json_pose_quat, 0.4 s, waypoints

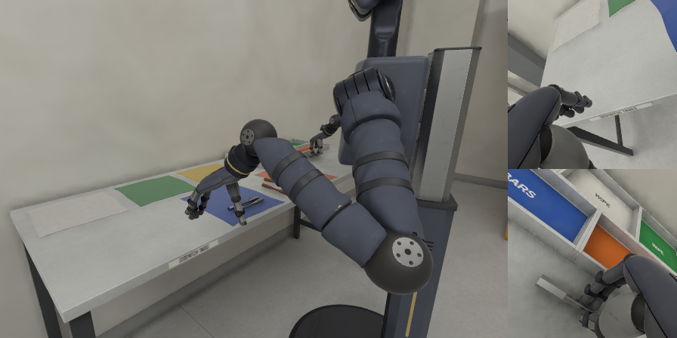R 350 -716 826, 0 0 -100, 94 -35 0, 4, tips 15 37 124, 23 56 126, 6 56 125, -10 41 56, -22 41 51. L 350 357 916, 0 0 -100, -100 0 0, 96, tips 15 12 123, 21 -106 124, 4 -106 125, -13 -107 122, -28 -104 102. Base. Camera 31 875 1211, 39 -87 -29, -91 -41 0
{"right": {"position": [0.350, -0.716, 0.826], "rotation": [0.001, 0.822, 0.570, -0.002], "gripper": 0.004, "thumb": [0.015, 0.037, 0.124], "index": [0.023, 0.056, 0.126], "middle": [0.006, 0.056, 0.125], "ring": [-0.010, 0.041, 0.056], "little": [-0.022, 0.041, 0.051]}, "left": {"position": [0.350, 0.357, 0.916], "rotation": [0.000, 0.707, -0.707, 0.000], "gripper": 0.096, "thumb": [0.015, 0.012, 0.123], "index": [0.021, -0.106, 0.124], "middle": [0.004, -0.106, 0.125], "ring": [-0.013, -0.107, 0.122], "little": [-0.028, -0.104, 0.102]}, "base": [0.000, 0.000, 0.000]}

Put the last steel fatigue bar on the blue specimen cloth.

{"right": {"position": [0.349, -0.707, 0.843], "rotation": [0.000, 0.822, 0.570, -0.002], "gripper": 0.000, "thumb": [0.016, 0.053, 0.118], "index": [0.022, 0.047, 0.122], "middle": [0.006, 0.049, 0.122], "ring": [-0.010, 0.043, 0.056], "little": [-0.021, 0.041, 0.051]}}
